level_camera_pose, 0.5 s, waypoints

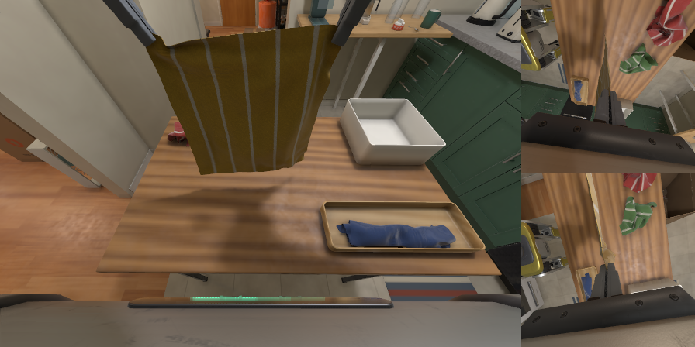R 127 95 340, -26 97 -1, 0 1 100, 2. L -182 95 340, 42 91 0, 1 0 100, 2. Base. Head 0 54. Camera 1338, 0 81 58, 100 0 0
R532524335474597499500501600002 L455524335542591500501500600002 B500500500 E500500

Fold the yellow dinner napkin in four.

R532528343475597500500500600003 L454528343542591500500500600003
